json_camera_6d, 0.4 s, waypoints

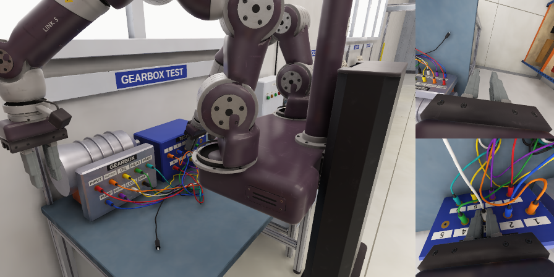R -79 35 1136, -33 75 58, -62 29 -73, 12. L -321 76 513, 1 93 36, -61 29 -74, 25. Base. Camera 1431, 0 -93 -36
{"right": {"position": [-0.079, 0.035, 1.136], "rotation": [0.710, 0.601, -0.367, -0.620, 0.286, -0.731], "gripper": 0.012}, "left": {"position": [-0.321, 0.076, 0.513], "rotation": [0.793, 0.212, -0.571, -0.609, 0.290, -0.738], "gripper": 0.025}, "base": [0.000, 0.000, 0.000]}

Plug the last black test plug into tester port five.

{"right": {"position": [-0.077, 0.036, 1.135], "rotation": [0.709, 0.604, -0.365, -0.620, 0.287, -0.730], "gripper": 0.025}, "left": {"position": [-0.320, 0.076, 0.512], "rotation": [0.793, 0.213, -0.571, -0.609, 0.290, -0.738], "gripper": 0.025}, "base": [0.000, 0.000, 0.000]}
